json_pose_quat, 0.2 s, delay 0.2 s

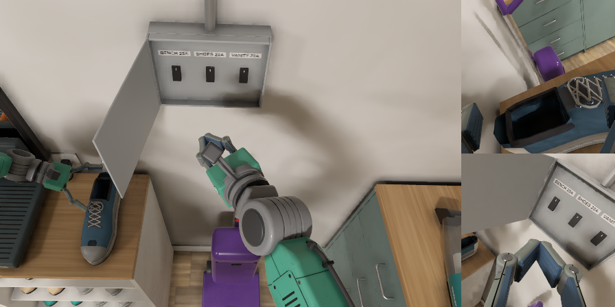R 568 -57 1428, 57 77 -30, 82 -53 21, 0. L 541 327 993, 31 -84 -45, -95 -26 -16, 116. Camera 257 -229 1908, 53 21 -82, 42 -90 4
{"right": {"position": [0.568, -0.057, 1.428], "rotation": [0.205, -0.676, -0.441, -0.554], "gripper": 0.000}, "left": {"position": [0.541, 0.327, 0.993], "rotation": [0.259, 0.652, -0.548, 0.455], "gripper": 0.116}}

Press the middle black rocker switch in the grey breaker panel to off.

{"right": {"position": [0.639, -0.017, 1.403], "rotation": [0.167, -0.736, -0.304, -0.582]}, "left": {"rotation": [0.259, 0.652, -0.549, 0.455]}}
